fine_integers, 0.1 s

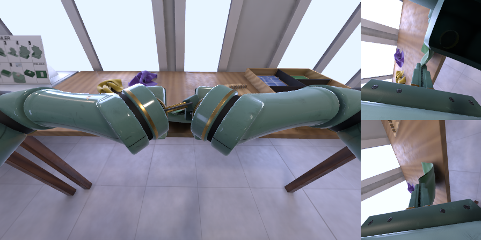R 547 -53 158, 82 3 -56, -57 4 -82, 3. L 548 53 157, 82 -3 -57, -57 -4 -82, 2. Base. Head 0 42. Camera 255 0 384, 74 0 -67, 0 -100 0
54734,-5291,15763,-16030,16445,-8158,257,54817,5301,15716,-16719,16365,-9115,222,0,0,0,4,7325

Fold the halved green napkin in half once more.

53999,-5293,19253,-16534,16985,-7623,497,54079,5307,19207,-17248,16840,-8588,0,7,0,-1,22,7326
